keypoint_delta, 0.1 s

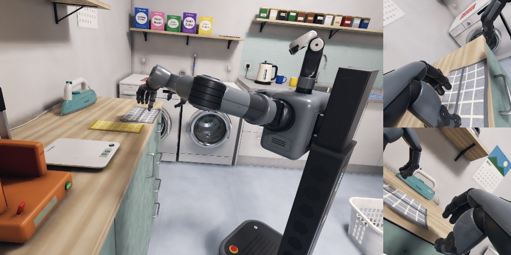R -76 330 1223, -66 75 10, -74 -66 12, 40, tips 17 19 124, 26 75 124, 6 75 124, -15 75 121. L -192 310 1060, -18 97 16, 49 23 -84, 48, tips 17 -13 124, 26 -78 125, 6 -77 125, -15 -77 121. Camera 1282, 3 36 93, 100 -9 0

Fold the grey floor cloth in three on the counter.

R486502492496497500503503498t500500500i500500500m500500500r500500500 L526503489483499519468489493t500497500i500506500m500503500r500502500
